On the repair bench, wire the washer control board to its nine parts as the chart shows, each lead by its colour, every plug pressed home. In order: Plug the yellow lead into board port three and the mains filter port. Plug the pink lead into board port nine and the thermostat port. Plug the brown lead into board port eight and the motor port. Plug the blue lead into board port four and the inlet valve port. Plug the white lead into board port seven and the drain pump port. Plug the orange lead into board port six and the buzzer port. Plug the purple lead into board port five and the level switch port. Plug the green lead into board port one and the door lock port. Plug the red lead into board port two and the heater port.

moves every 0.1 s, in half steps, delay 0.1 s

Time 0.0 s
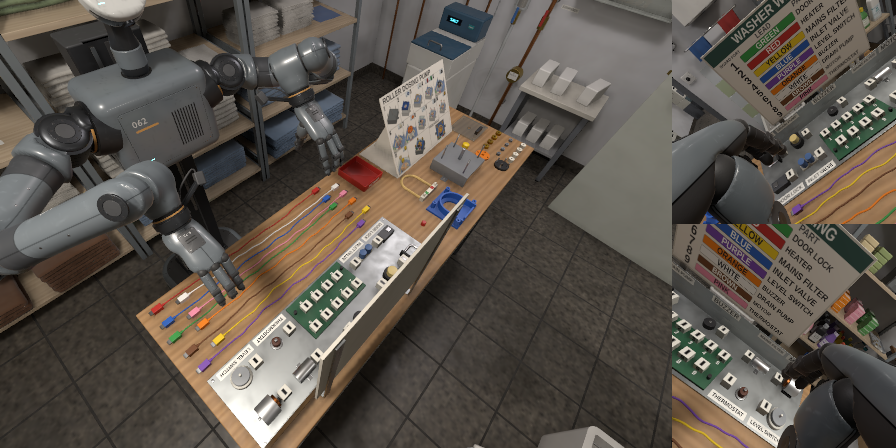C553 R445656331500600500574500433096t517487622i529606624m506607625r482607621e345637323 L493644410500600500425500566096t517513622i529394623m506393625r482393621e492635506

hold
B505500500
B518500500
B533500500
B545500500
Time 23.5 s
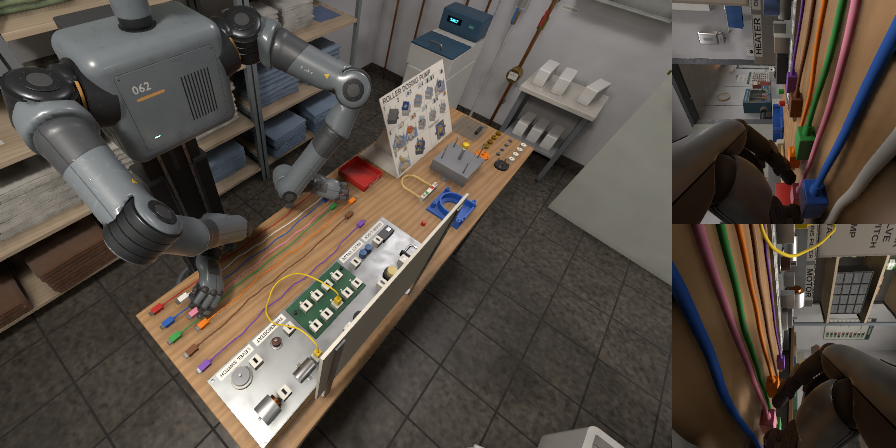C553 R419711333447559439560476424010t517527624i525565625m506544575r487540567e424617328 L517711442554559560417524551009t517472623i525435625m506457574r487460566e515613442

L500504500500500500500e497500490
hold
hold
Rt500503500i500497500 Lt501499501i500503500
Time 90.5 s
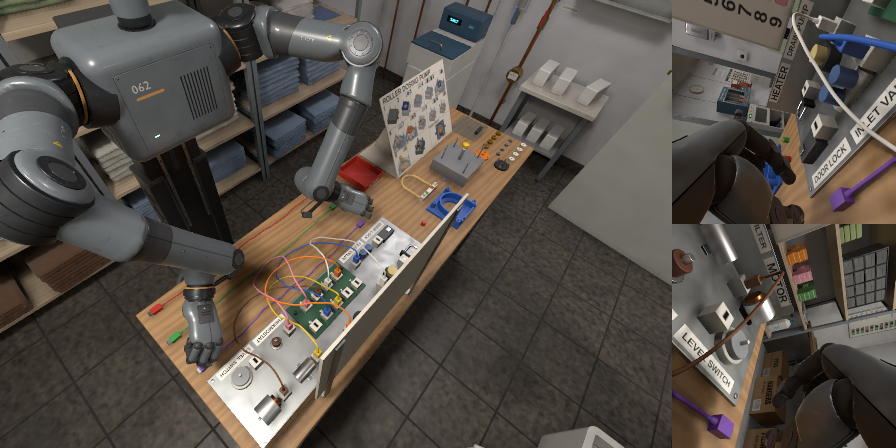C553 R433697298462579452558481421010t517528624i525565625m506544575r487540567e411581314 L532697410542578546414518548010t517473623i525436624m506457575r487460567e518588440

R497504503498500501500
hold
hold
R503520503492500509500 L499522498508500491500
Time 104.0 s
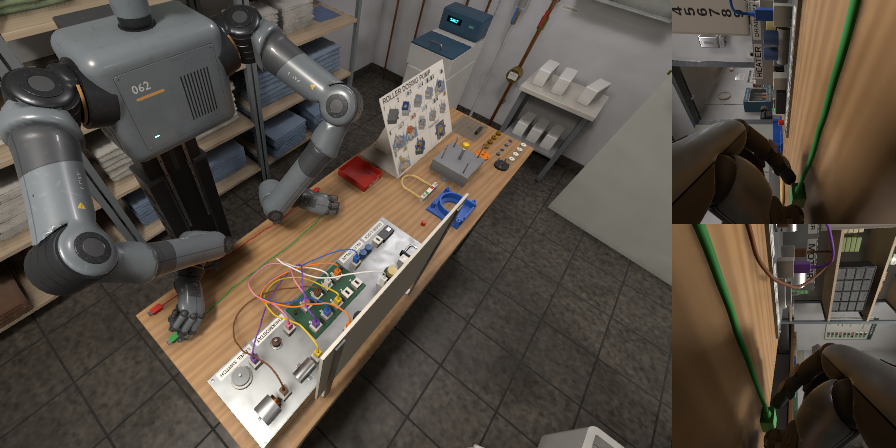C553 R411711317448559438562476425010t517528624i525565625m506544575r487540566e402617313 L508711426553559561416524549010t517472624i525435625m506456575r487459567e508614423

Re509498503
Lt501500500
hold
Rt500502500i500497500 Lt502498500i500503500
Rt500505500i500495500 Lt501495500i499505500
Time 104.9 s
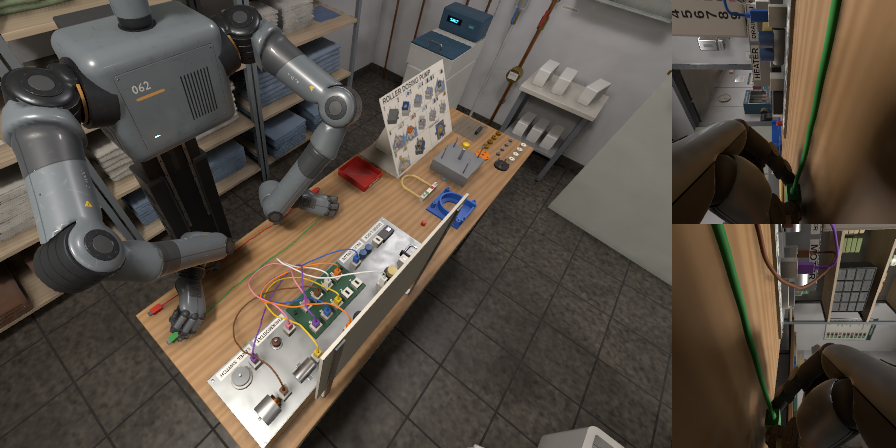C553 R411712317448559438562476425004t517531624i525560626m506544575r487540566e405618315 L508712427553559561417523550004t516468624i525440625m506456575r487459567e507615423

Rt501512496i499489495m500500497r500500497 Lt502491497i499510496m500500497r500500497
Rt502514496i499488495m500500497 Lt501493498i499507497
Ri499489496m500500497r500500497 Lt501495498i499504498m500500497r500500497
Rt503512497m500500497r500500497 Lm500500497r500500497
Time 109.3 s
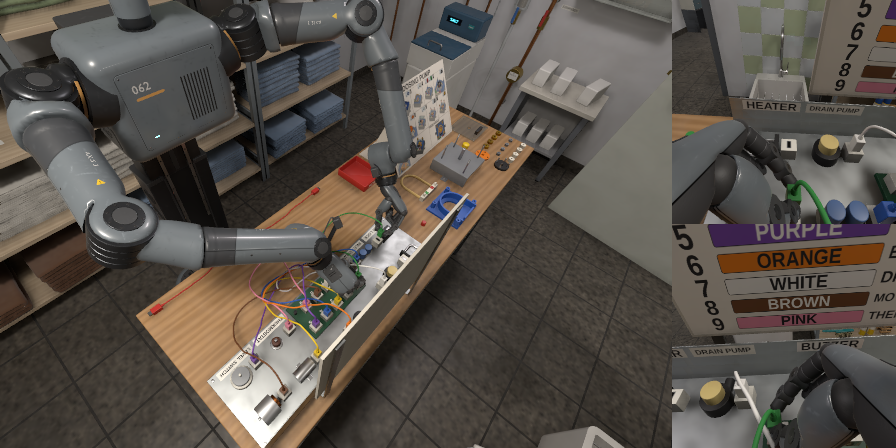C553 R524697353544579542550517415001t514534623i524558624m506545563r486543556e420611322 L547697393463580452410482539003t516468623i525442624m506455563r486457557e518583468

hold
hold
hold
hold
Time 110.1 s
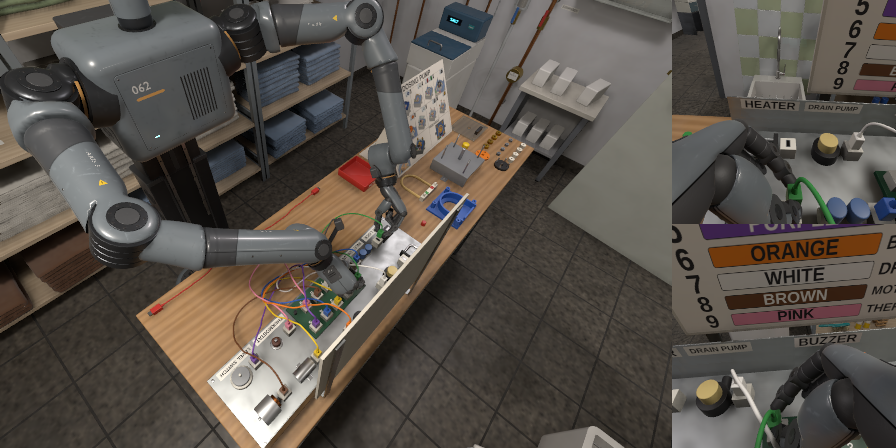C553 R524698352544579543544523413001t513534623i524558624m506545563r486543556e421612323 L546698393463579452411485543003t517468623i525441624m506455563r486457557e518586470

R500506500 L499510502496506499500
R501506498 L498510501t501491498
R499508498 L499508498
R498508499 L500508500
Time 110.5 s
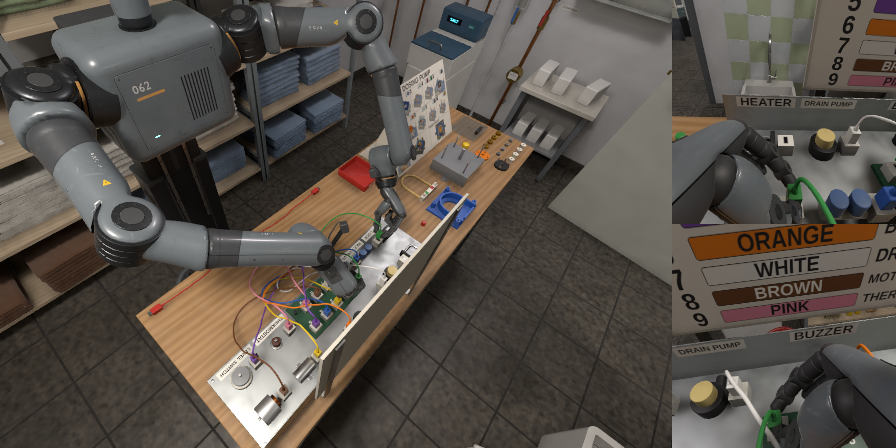C553 R525700352544578544540527412001t513534623i524558624m506545563r486543556e421613324 L546700394462578451413487547003t517468623i525441624m506455563r486457557e519588470

R500508500 L500508500
R501508502500502500500 L500508500501500498500
Lt502489497i499510497
L500506500t503487496i499511496
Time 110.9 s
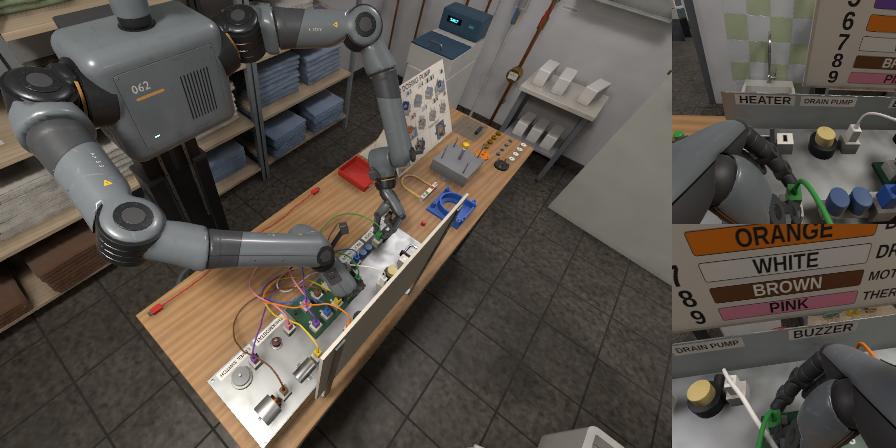C553 R524701352544579543539527412001t513534623i524558624m506545563r486543556e422614325 L546701394462579451413487547003t516468623i525442624m506455563r486457557e519589470

R500506500 Lt503485496i499513495
Lt503483495i499515494
R500506500501500502500t506522492i498477490 Lt503478492i498520491m500500501
R501510502495500506500t506525490i498475488 L500508500505500496500t504475490i498523489
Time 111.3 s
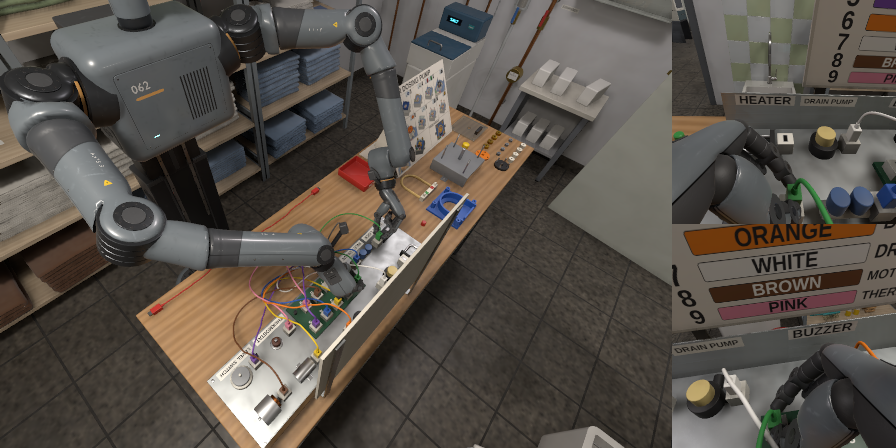C553 R524701352544579543539526412001t513534623i524558624m506545563r486543556e422614325 L546702394463579451413488547002t516467623i524442624m506455563r486457557e519590470

R502512501490500509500 L500510500510500493500t505474489i498524488
R502516501489498512500t507526490i498475487 L500514500514500490500t505474490
R502518501489500512500 L501518498514500490500
R502520501489500512500 L501520498514500490500
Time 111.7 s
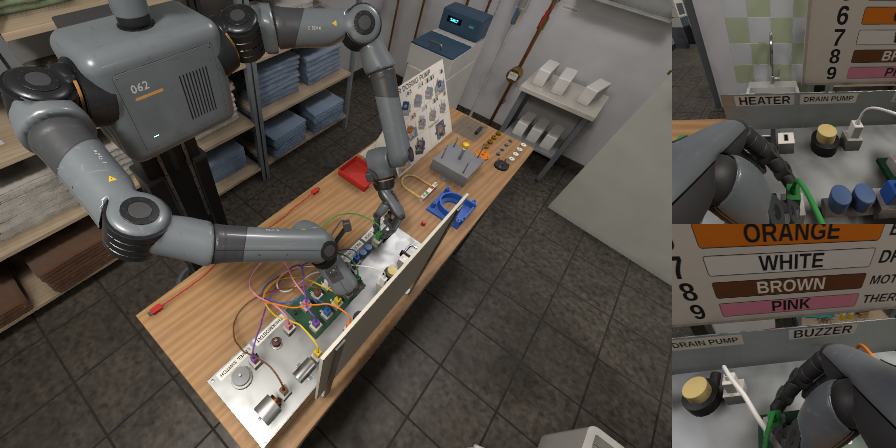C553 R524701352540583539538523411001t512534623i524557624m506545563r486543556e424613327 L546702393467583456412490546001t515467623i524442624m506455564r486457557e519589471

R502524501489500512500 L502522499514500490500
R502526499489500512500 L502524499512500492500
R502524499491500511500 L502522499511500495500
R500526500 L500524500
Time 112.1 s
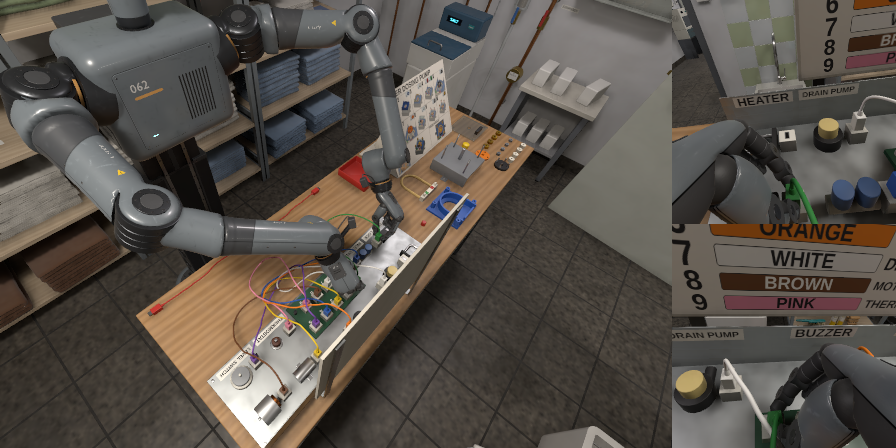C553 R525702353534588532537519409001t512533623i524556624m506545563r486543556e428613331 L546703393473589462411492545001t515467623i524443624m506455564r486457557e518592473

R499528498497500505500 L501526502506500498500
R500520500 L501518502
R498510501 L501510502
R498502501 L501502502
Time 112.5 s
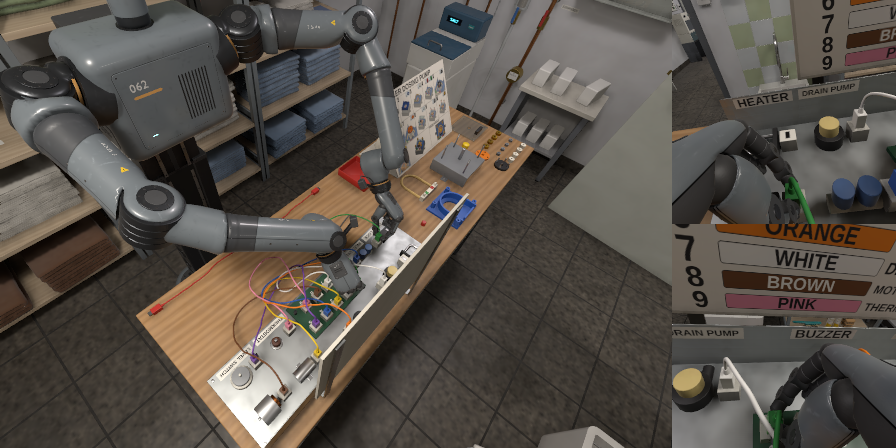C553 R525703352533590530536517408001t512534623i524556624m506545563r486543556e429613332 L546703393475590464411493545001t515467623i524443624m506455564r486457557e518592474

R498496499 L501494504
R498496499
hold
hold
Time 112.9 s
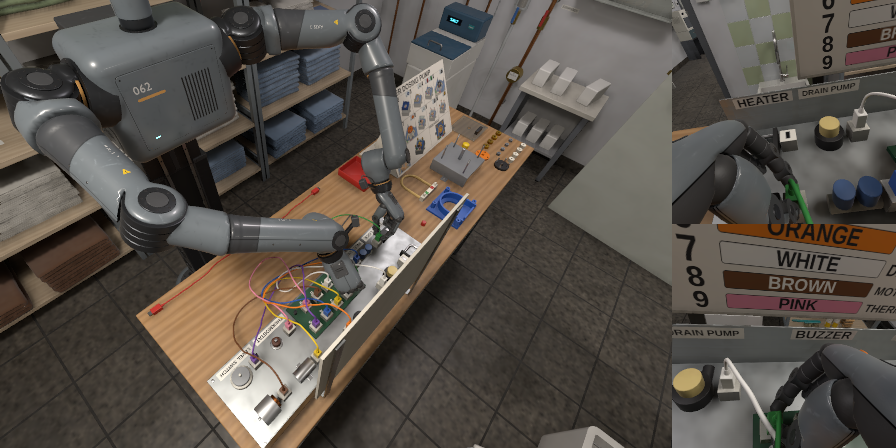C553 R525702352531590530536518408001t512533623i524556624m506545563r486543556e428612331 L546703393474590466411492545001t515467623i524443624m506455564r486457557e518591474

Rt507524491i498478490m500500501r500500501 Lt503487496i499513495
R498498499t506512497i499490496m500499505r500499505 Lt500501500i500501500
Rt505498500i500505500m500497508r500497507 Li500499500
Rt505493501i501510501m500500507r500499506 Lt500501500i500499500
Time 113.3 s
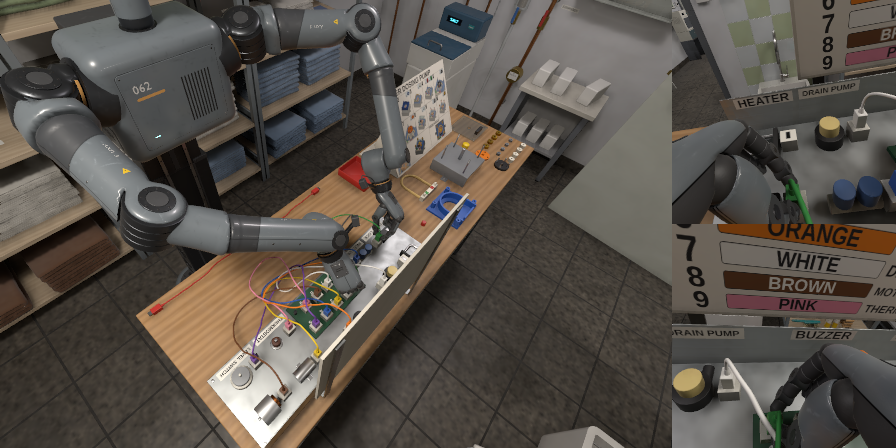C553 R525702352531590530536518408001t512533623i524557624m506544567r487542559e429612331 L546702393475590466411492545004t514468623i525441625m506455564r486457557e518591474

Rt505493501i501510501m500501506r500500506 L498500501t500501500i500499500
Rt503494500m500501504r500500504 Lt500503500i500498500
Rt501498500i500501500 Lt501505500i500495500m500501504r500501504
L500500500t502504500i501494499m500500506r500502506
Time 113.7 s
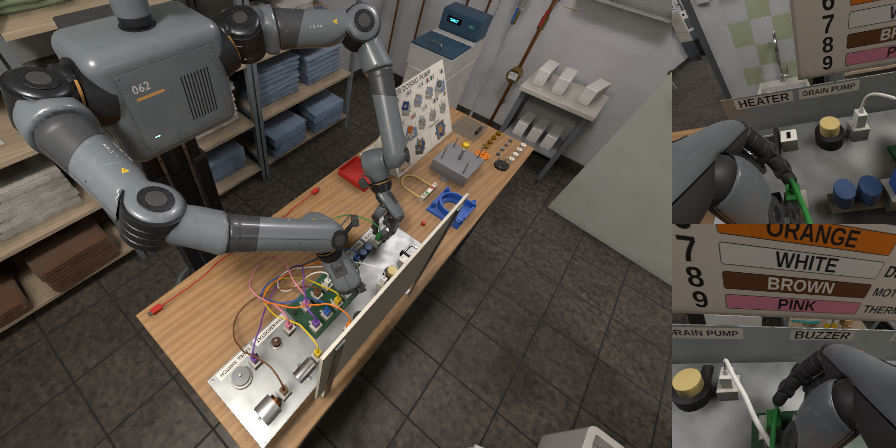C553 R524702352531590529536518408013t518526623i525568625m506544574r487541566e428612331 L546702393475591466411492545007t514470623i525438625m506455564r486457557e518591474

Rt499501500 Li500496500m500500506r500502507
Lm500500506r500501505
R500498500 Lm500501505r500500504
L500498500
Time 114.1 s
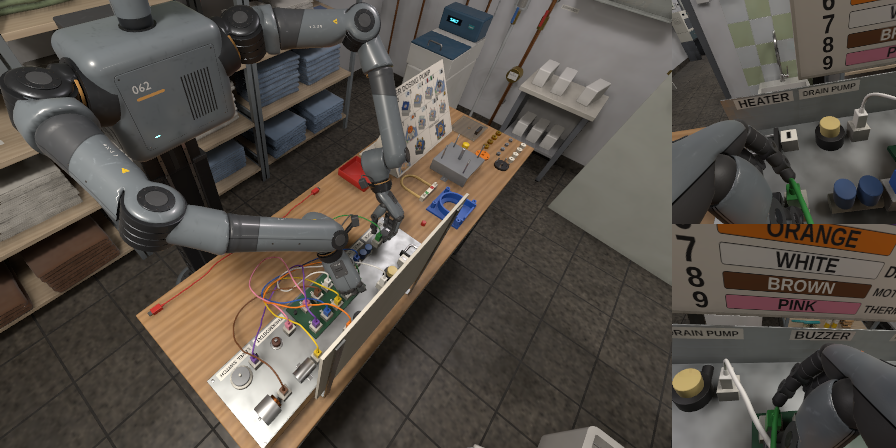C553 R524702352531590529536518408012t517527623i525566625m506544575r487540567e429612331 L546702394475591466411492545012t516473623i525434625m506456572r487460565e518591474

R500492500 L500494500t501500500m500500502
R500484500 L500490500
R498466499497498503500i500499500 L501480502t501498500i500502500
R493444498494498506500 L501462502503500497500t501494499i500506498m500500498r500500498
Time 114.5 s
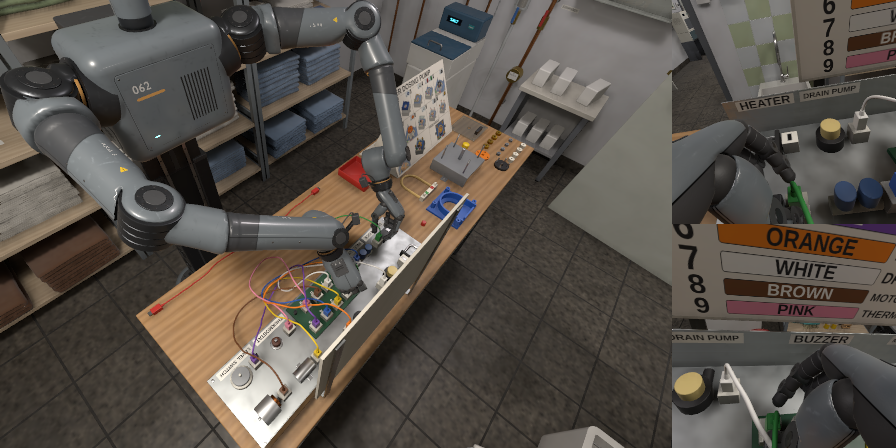C553 R525699352531591529536517408012t517527623i525566625m506544575r487540567e428610330 L546701394475591466411492545012t517473623i525434625m506456575r487459566e518589474

R482434495490498509500t500501500i500497499 L501450504506500494500t500499500i500502500m500501500r500501500
R462438491487496512500t501506499i500494498m500500499r500500499 L500444508508500493500t500495499i500505499m500500499r500500499
R436456488486496515500t500501500i500499500m500500501r500499500 L492448515512500492500t499501501i500498501m500500501r500500501
R413480489486496515500i500502501r500500501 L480460525515500489500t500496499i500503499m500500499r500500499
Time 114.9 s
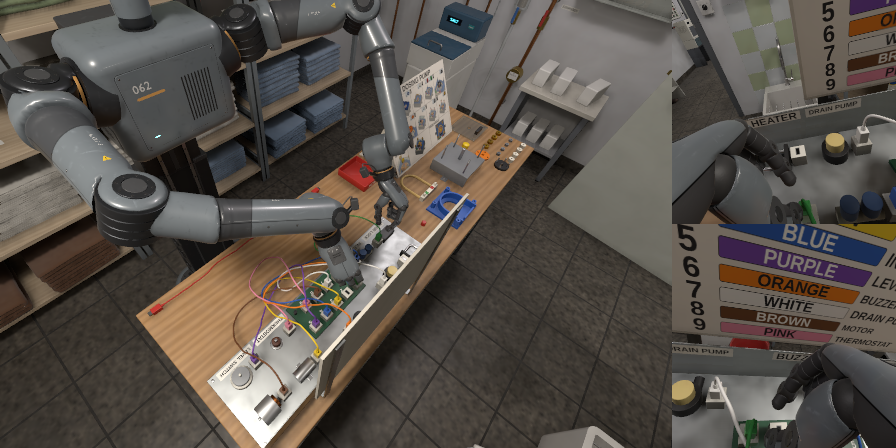C553 R518686350524595522537512408007t517530623i525562624m506544574r487540566e427601326 L547690395479593470411494544005t517469623i525439624m506456574r487460565e516581476

R400496489488496514500m500500501r500500501 L465476536517500487500t500503501i500497501m500500501r500500501
R394502488488496514500 L452488542517500487500
R392504489486498515500 L445496546517500487500
R392506487486498515500 L444498549516500485500
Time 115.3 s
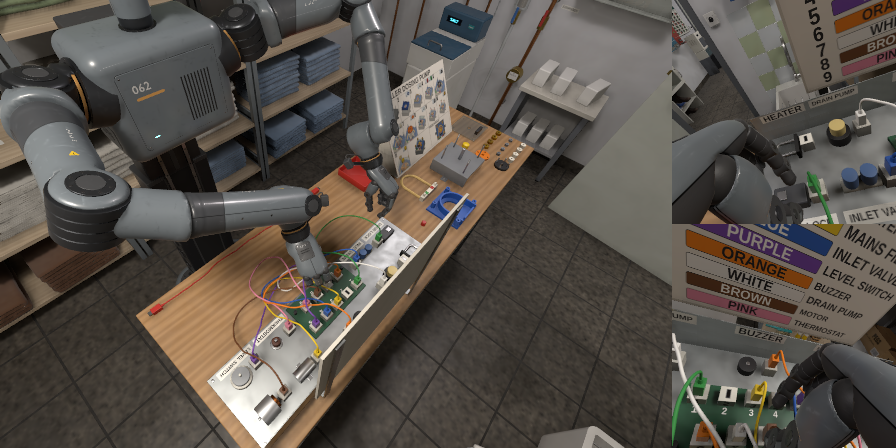C553 R496685347514598513539506408010t517528623i525565625m506544575r487540567e419592318 L539685404489598482410498544008t517471623i525436625m506456575r487460566e512577485

R393504487488496514500 L442500549518500484500
R394504488488496516500 L441500545519500486500
R392504489486496517500 L441500545519498486500
R390502490486496515500 L441502547519498486500
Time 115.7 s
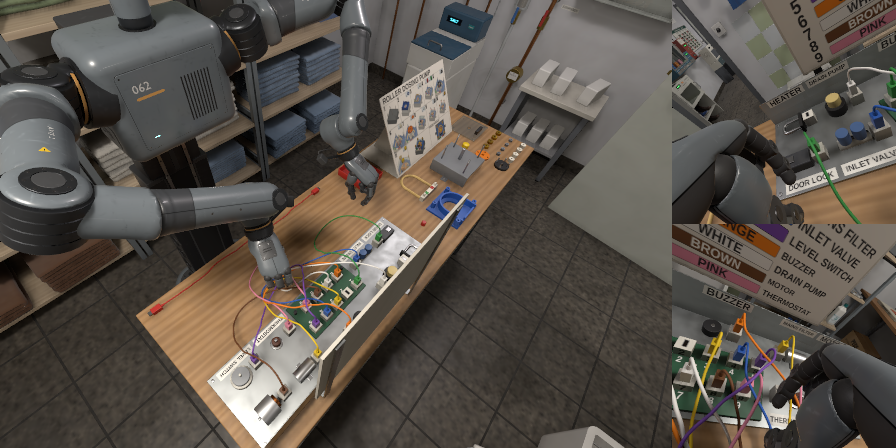C553 R473685344504600503541501409010t517528623i525565625m506544575r487540567e411587313 L526685415500600495410502543009t517472624i525436625m506456575r487460566e509577493

R390500490486498515500 L444500549519500486500
R393500491486498515500 L443500547518500484500e505504494
R407502491488498514500 L451504538517500487500
R434504491491498511500 L465506523512500492500
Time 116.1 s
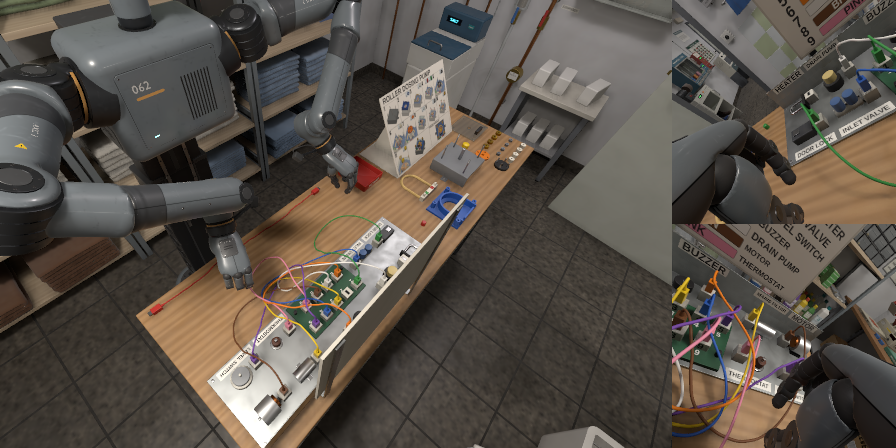C553 R446685341493599491543495410010t517528623i525565625m506544575r487540567e403582310 L513685426513599510410508544009t517472624i525436625m506456575r487460566e509578493

R452504494492498509500 L468510512507500496500e527488439
R458504494494498508500 L475508514509500495500e539458381
R458504494494498508500 L485502519510500493500e531448355
R443506492490498509500 L482502524514498490500e520462333
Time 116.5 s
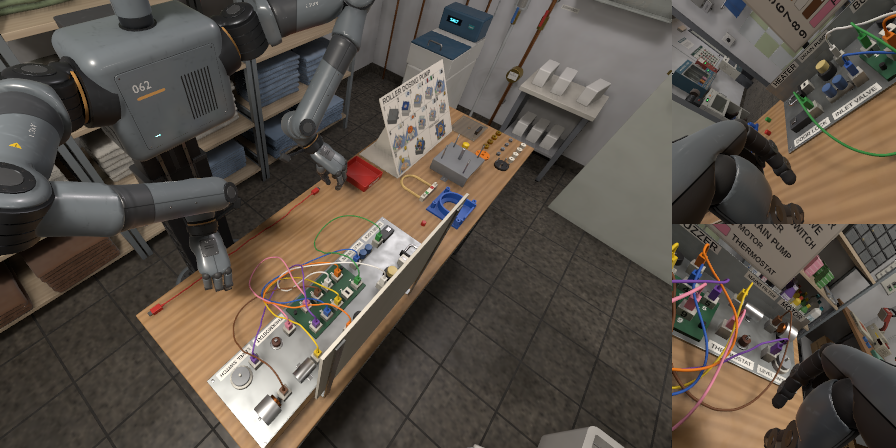C553 R436686340487598486545493411010t517528623i525565625m506544575r487540567e401582309 L508686430517597515411509544009t517472624i525436625m506456575r487460566e515571473

R424508492487498512500 L472506532517498487500e510492328
R412510493484496515500 L466508533518498484500e501528351
R406510493482496518500 L459512536520498483500e500560389
R404512494481496518500e518526505 L457518536520498483500e500582418
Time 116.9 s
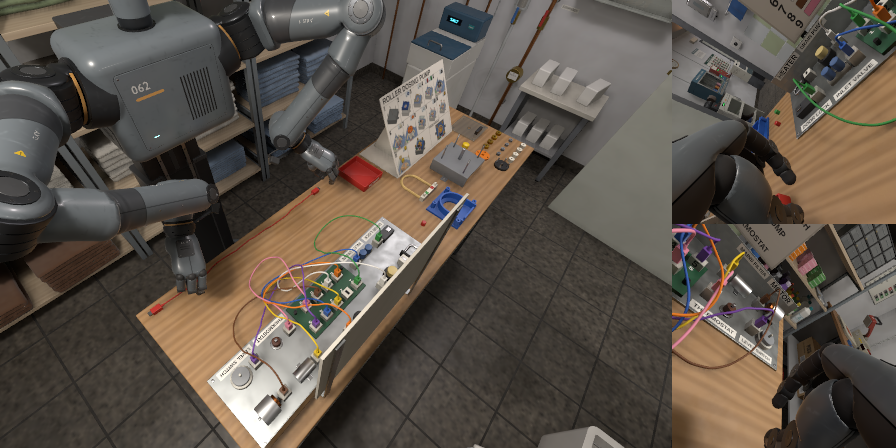C553 R420688337479595476548489413010t517528623i525565625m506544575r487540567e401584309 L502687436526593526411513545009t517472624i525436625m506456575r487460566e516572447

R405516496481494520500e550528520 L462524533520500483500e489592424
R413522495479494521500e576538535 L470530524520500483500e480590422
R433532491477496522500e581556546 L477536515520500483500e473584431
R452540494479496521500e558568541 L485536511519500486500e470570442
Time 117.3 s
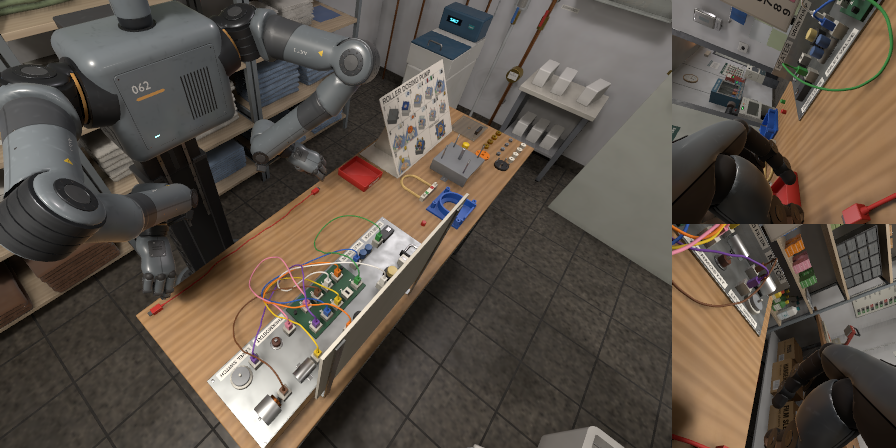C553 R400691335467586461554483417010t517528623i525565625m506544575r487540567e411590313 L494692443538584539413517546009t517472624i525436625m506456575r487460566e514591429

R470536497484496515500e529564527 L489528505512498490500
R483526499490498509500e513542515 L492518502506498494500
R494512502495500506500 L496508501503500497500
hold
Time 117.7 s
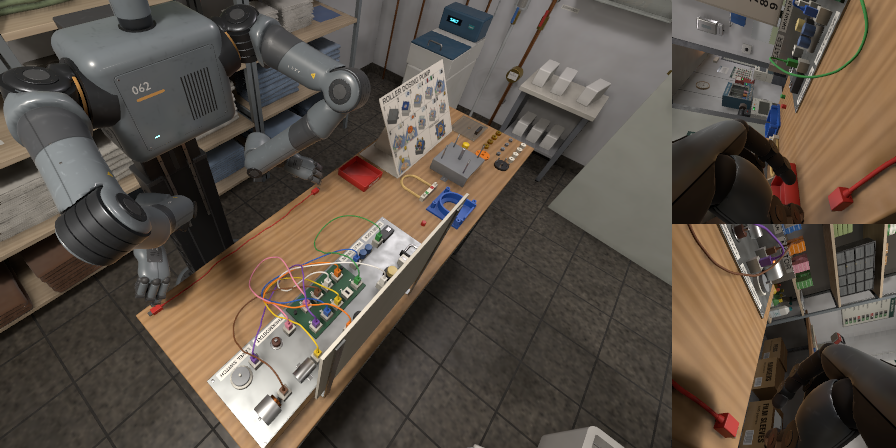C553 R394698334460578452557480421010t517528623i525565625m506544575r487540567e419603319 L492697444543578546414519547009t517472624i525436625m506456575r487460566e510603422

R500500500
hold
R500508500499500502500 L499506498504500499500
R503526503492502509500 L497526497510500493500
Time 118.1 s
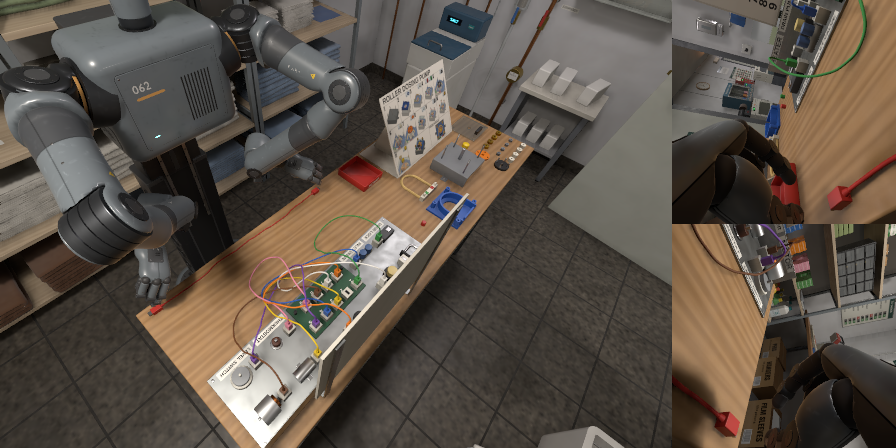C553 R394698334459577451557480421010t517528623i525565625m506544575r487540567e419603320 L492698444543577547414519547009t517472624i525436625m506456575r487460566e509603421

R506544505485504513500 L496544495517500487500
R506550505482504516500 L496548495518500484500
R506546505482502516500 L494544495518500484500e462560478
R503536503485502513500 L495536497517500487500e461546476
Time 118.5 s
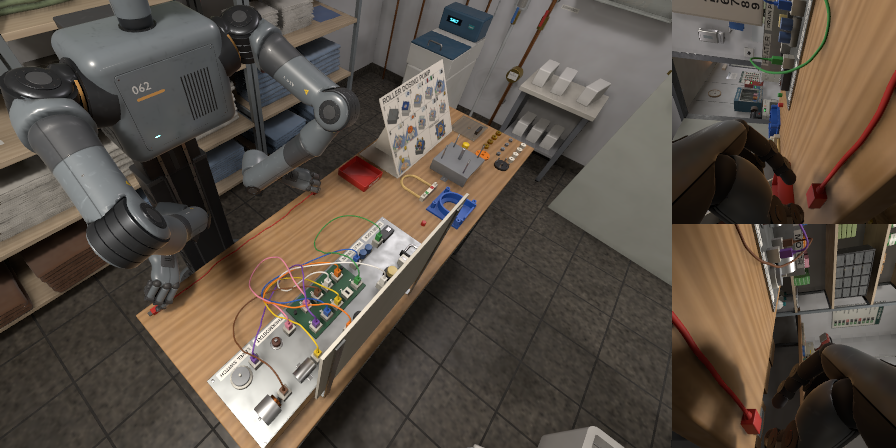C553 R394707334450566444558477422010t517528623i525565625m506544575r487540567e421614324 L492706444550566555416522550009t517472624i525436625m506456575r487460566e505614419

R501526502488502510500 L498526499512500490500e469532482
R500518500495502506500 L498516499e483518491
R502510499 L498510501502500499500
hold
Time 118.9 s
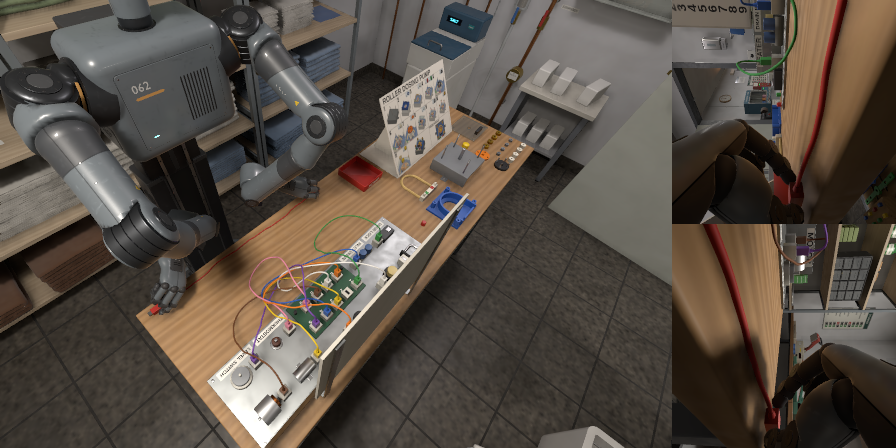C553 R395712335445559441558476422010t516528623i525565625m506544575r487540567e421622329 L491711443554559560418523552009t517472624i525436625m506456575r487460566e498622415

hold
Rt501501500i500498500 Lt500498500i500501500
Rt501505500i500494500 Lt500495500i499505500
Lt500495500
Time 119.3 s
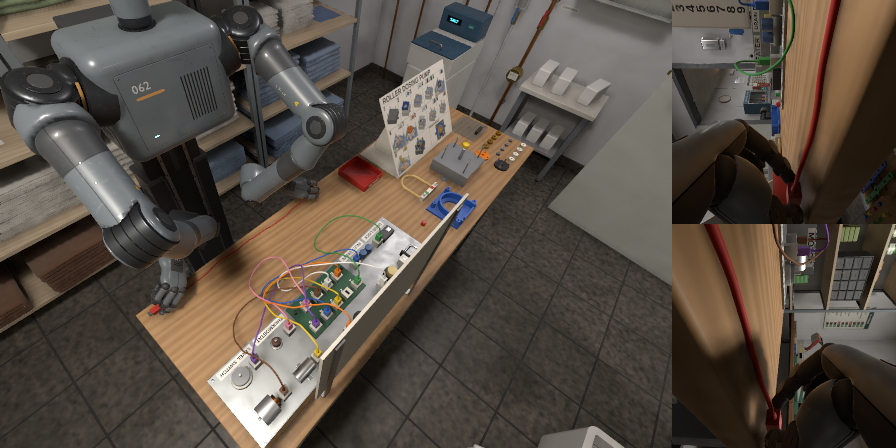C553 R395712335446559441558476422008t516529623i525563625m506544575r487540567e421622329 L491712443554559560417523552006t517470624i525437625m506456575r487460566e498622415

Rt500505500i499494500 Lt500495500i499506500
Rt500501500i500498499 Lt501499499i500503499
Rt501505498i500493497m500500498r500500498 Lt501494498i499507497m500500499r500500499
Rt502510497i499489496m500500497r500500497 Lt502489496i499511495m500500497r500500497
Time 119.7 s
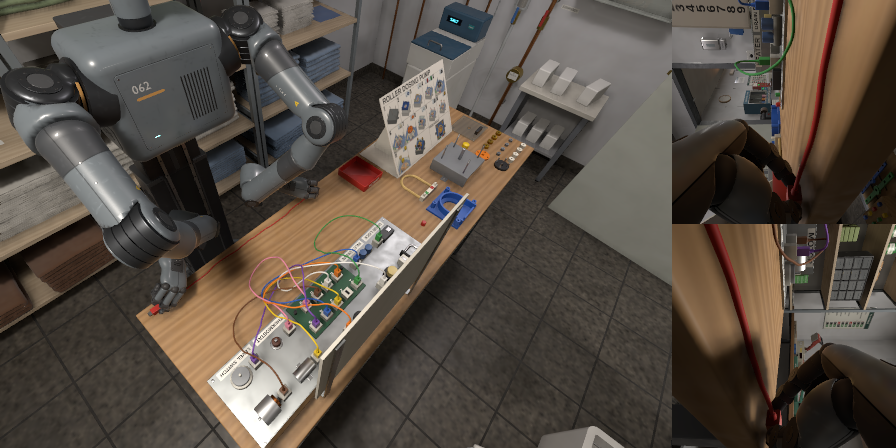C553 R395712335446560441558476422004t516531624i525560625m506544575r487540567e421622329 L491712443554559560418523552004t516468624i525440625m506456575r487460566e498622415

Rt502513496i499488495m500500497r500500497 Lt502486496i499512495
Rm500500497r500500497 Lm500500497r500500497
Ri499488496m500500497r500500497 Lm500500497r500500497
Rm500500497r500500497 Lm500500497r500500497
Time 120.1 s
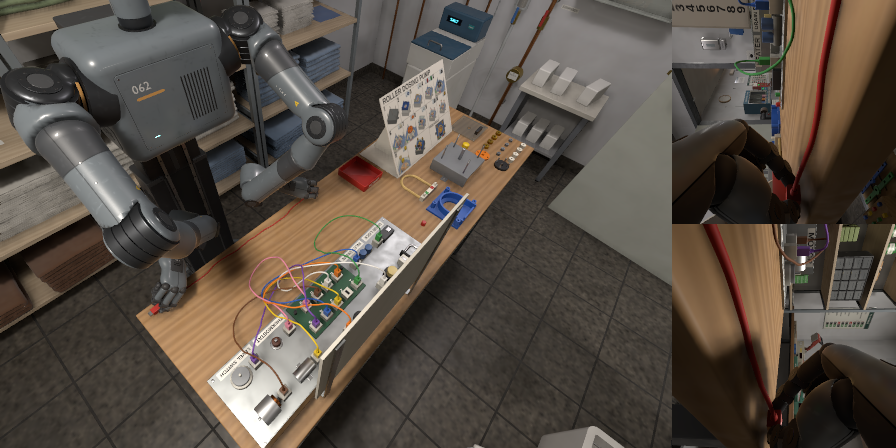C553 R395712335446560441558476422002t516532623i524558624m506544571r487540563e421622329 L491712443554559560417523552002t516467623i525441624m506456571r487460563e498622415

Rm500500497r500500497 Lm500500497r500500497
hold
Rt503513496i499488495m500500497r500501497 Li499512496m500500497r500499497
R507490502501500498500t504519494i498482492m500500497 L505490496496500501500t504481494i499518493m500500497
R515478502505500494500t504520493i498481491m500500497r500501498 L510478493493498504500t504480493i498519492m500500497
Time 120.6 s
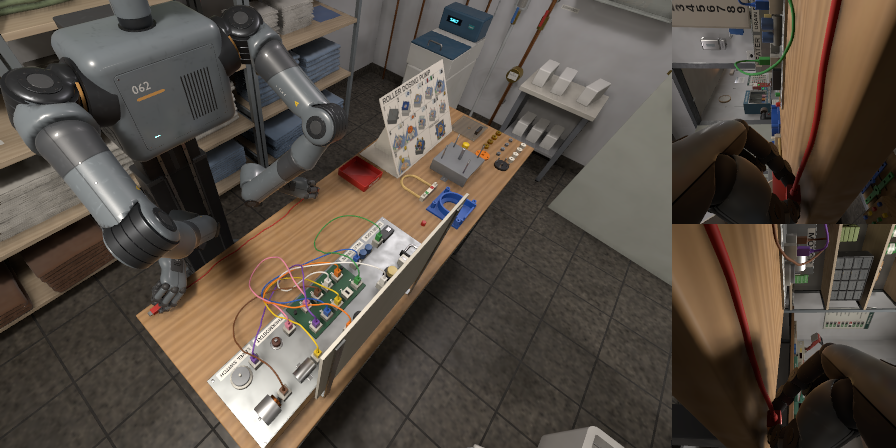C553 R395712335446560441558476422002t515532623i524558625m506544567r487541559e421622329 L491712443554559560417523552002t516467623i525441624m506456567r487459559e498622415

R528458504512500490500m500500497r500501499 L519460486488498510500m500499498r500499499
R544436506516500485500t505520493m500501498r500501499e522410483 L527442477484500515500m500499498
R554420506519500480500t506520493r500501499e519386482 L531428472479500519500r500499499
R557416508521502479500 L534420473477498520500t506481493
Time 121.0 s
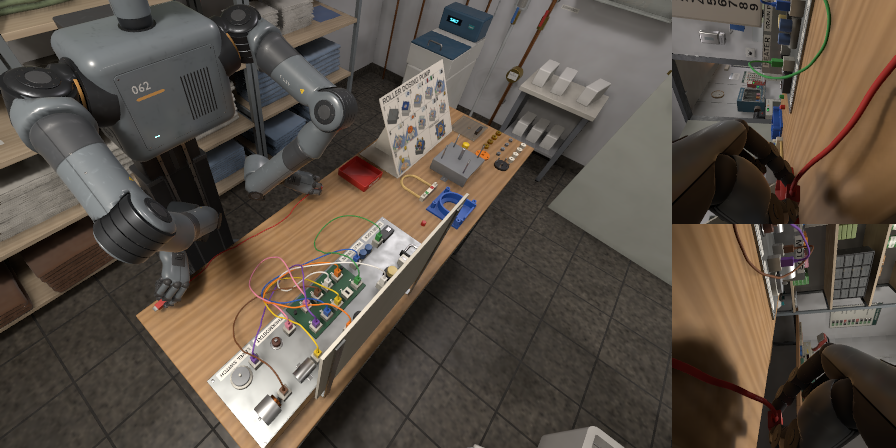C553 R403701336452570447556478420002t514533623i524557624m506545563r487542557e425603325 L496701439548570554415521549001t514465623i525441625m506455564r487458557e506601416

R559416507521502479500 L534418473476498518500i498520491
R560418505523500478500 L534420473476498518500e524356564
R566432503521500479500 L537428470477498520500
R573448501521500479500 L544440466477498520500
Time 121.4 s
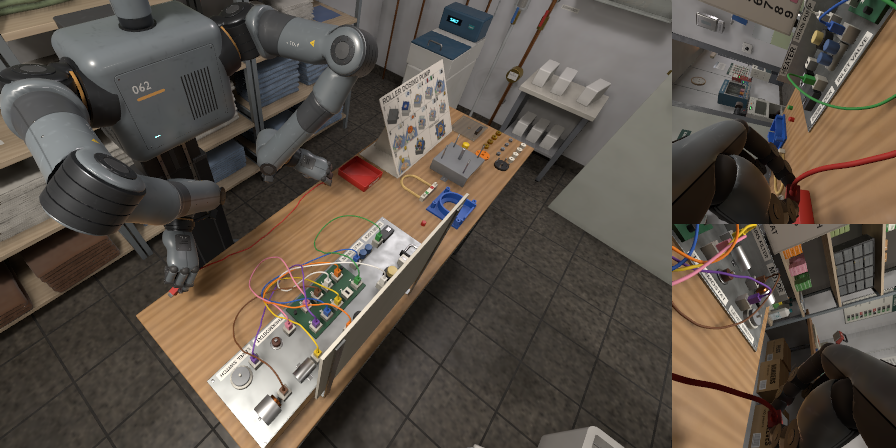C553 R415686338463584459552482417002t514533623i524557624m506545563r486543556e421583320 L503686433538583541412517544001t515465623i525441625m506455563r486457556e510578424

R586468501521500479500e452452481 L554458456477498520500e493400600
R596488500519502480500e463482482 L560476448477500520500e501442621
R600498499519502482500t507520493e478496488 L567490444477500520500e507478627
R601498503519500482500 L571496445475498520500e506500615
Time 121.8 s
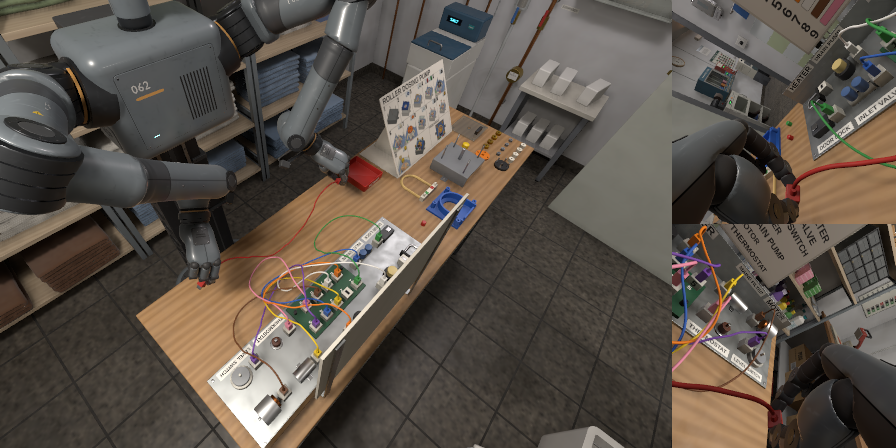C553 R434678339477594473549487414002t514533623i524557624m506545563r486543556e412572317 L513677423524594526410511541001t515465623i525441625m506455563r486457556e510556447

R602498504519500480500 L571496445475498520500e505518605
R601498503519500480500 L571496445477498520500e505534593
R599500501519500480500 L571496445475498520500e504542574
R598502499519500480500 L570496443474498518500e506544553
